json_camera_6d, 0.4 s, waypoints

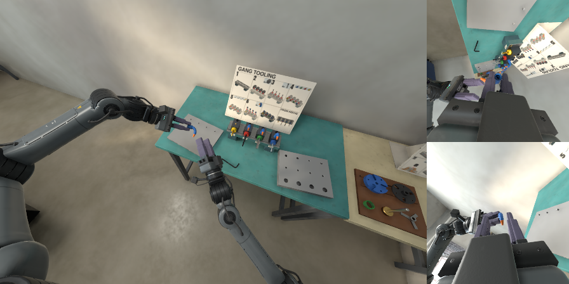R -42 -1 581, -33 -91 27, 51 6 86, 39. L -116 -69 621, 79 22 58, 22 -97 7, 16. Base. Head 15 60. Camera 1592, 0 -51 -86
{"right": {"position": [-0.042, -0.001, 0.581], "rotation": [0.792, -0.419, -0.443, 0.513, 0.064, 0.856], "gripper": 0.039}, "left": {"position": [-0.116, -0.069, 0.621], "rotation": [-0.576, -0.073, 0.814, 0.222, -0.973, 0.070], "gripper": 0.016}, "base": [0.000, 0.000, 0.000], "head": [0.260, 1.039]}

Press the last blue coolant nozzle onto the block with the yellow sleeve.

{"right": {"position": [-0.057, -0.014, 0.583], "rotation": [0.804, -0.413, -0.428, 0.483, 0.035, 0.875], "gripper": 0.039}, "left": {"position": [-0.103, -0.064, 0.598], "rotation": [-0.498, -0.163, 0.852, 0.299, -0.954, -0.008], "gripper": 0.000}, "base": [0.000, 0.000, -0.001], "head": [0.259, 1.039]}
